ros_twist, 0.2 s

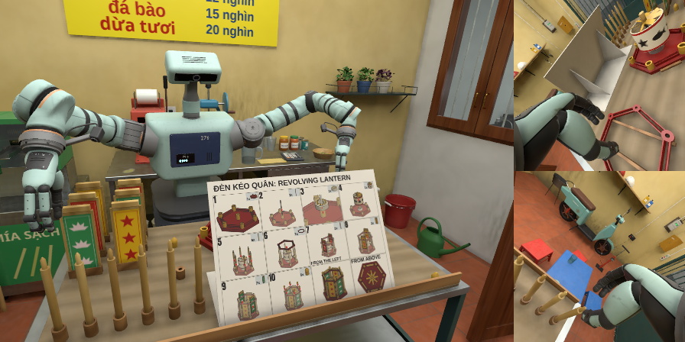R 643 -357 253, 0 0 -100, 98 -18 -1, 32, tips 13 17 104, 18 61 105, 4 62 105. L 420 411 186, 0 0 -100, -82 57 0, 40, tips 13 -13 104, 18 -66 105, 4 -66 105. Base. Camera 1193 -221 510, -87 37 -33, 39 92 3

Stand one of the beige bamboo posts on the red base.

right_twist: {linear: {x: 0.050, y: -0.066, z: -0.078}, angular: {x: -0.02, y: 0.02, z: -0.10}}
right_gripper: {position: 0.032}
right_thumb: {thumb_x: 0.000, thumb_y: 0.000, thumb_z: 0.000}
right_index: {index_x: 0.000, index_y: 0.000, index_z: 0.000}
right_middle: {middle_x: 0.000, middle_y: 0.000, middle_z: 0.000}
left_twist: {linear: {x: 0.000, y: 0.000, z: 0.000}, angular: {x: 0.00, y: 0.00, z: 0.00}}
left_gripper: {position: 0.040}
left_thumb: {thumb_x: 0.000, thumb_y: 0.000, thumb_z: 0.000}
left_index: {index_x: 0.000, index_y: 0.000, index_z: 0.000}
left_middle: {middle_x: 0.000, middle_y: 0.000, middle_z: 0.000}
cmd_vel: {linear: {x: 0.000, y: 0.000}, angular: {z: 0.00}}
